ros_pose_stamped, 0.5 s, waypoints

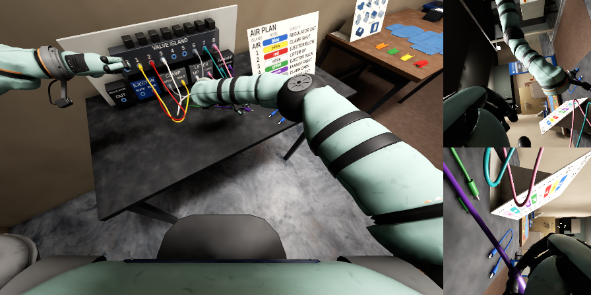R 561 -100 97, -25 -63 -74, 81 -55 20, 3, tips 15 27 90, 15 49 91, 6 37 53. L 511 258 297, 75 -43 -50, 26 89 -38, 14, tips 14 -21 91, 14 -58 91, 6 -37 62. Base. Head 0 52. Camera 122 3 523, 53 0 -85, 0 -100 0
right_pose: {position: {x: 0.5606, y: -0.1002, z: 0.0966}, orientation: {x: 0.839, y: 0.404, z: -0.268, w: 0.246}}
right_gripper: {position: 0.0032}
right_thumb: {thumb_x: 0.0149, thumb_y: 0.0272, thumb_z: 0.0899}
right_index: {index_x: 0.0153, index_y: 0.0485, index_z: 0.0914}
right_middle: {middle_x: 0.0057, middle_y: 0.0374, middle_z: 0.0528}
left_pose: {position: {x: 0.5106, y: 0.2575, z: 0.2966}, orientation: {x: 0.028, y: 0.865, z: -0.235, w: 0.442}}
left_gripper: {position: 0.0138}
left_thumb: {thumb_x: 0.0141, thumb_y: -0.0209, thumb_z: 0.0906}
left_index: {index_x: 0.0141, index_y: -0.0578, index_z: 0.0915}
left_middle: {middle_x: 0.0055, middle_y: -0.0368, middle_z: 0.0620}
base: {forward: 0.0000, left: 0.0000, turn_left: 0.000}
head: {pan: 0.001, tilt: 0.908}

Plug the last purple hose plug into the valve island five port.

right_pose: {position: {x: 0.5967, y: -0.0842, z: 0.1765}, orientation: {x: 0.680, y: 0.508, z: -0.236, w: 0.473}}
right_gripper: {position: 0.0000}
right_thumb: {thumb_x: 0.0157, thumb_y: 0.0334, thumb_z: 0.0874}
right_index: {index_x: 0.0163, index_y: 0.0415, index_z: 0.0878}
right_middle: {middle_x: 0.0057, middle_y: 0.0375, middle_z: 0.0527}
left_pose: {position: {x: 0.5107, y: 0.2577, z: 0.2966}, orientation: {x: 0.029, y: 0.865, z: -0.235, w: 0.442}}
left_gripper: {position: 0.0139}
left_thumb: {thumb_x: 0.0137, thumb_y: -0.0207, thumb_z: 0.0907}
left_index: {index_x: 0.0140, index_y: -0.0578, index_z: 0.0914}
left_middle: {middle_x: 0.0055, middle_y: -0.0363, middle_z: 0.0615}
base: {forward: -0.0001, left: 0.0001, turn_left: 0.000}
